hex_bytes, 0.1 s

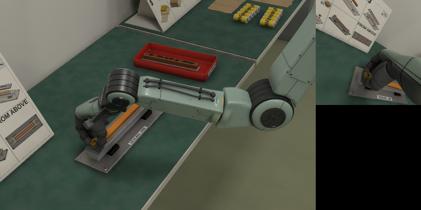R -199 815 907, 0 100 0, -69 0 73, 20, tips 19 36 149, 30 75 150, 8 75 150, -13 52 68. Camera 1737, -2 61 79, 100 4 0

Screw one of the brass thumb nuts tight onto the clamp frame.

8008008008067F7899F53800800800800800800800800800800800800
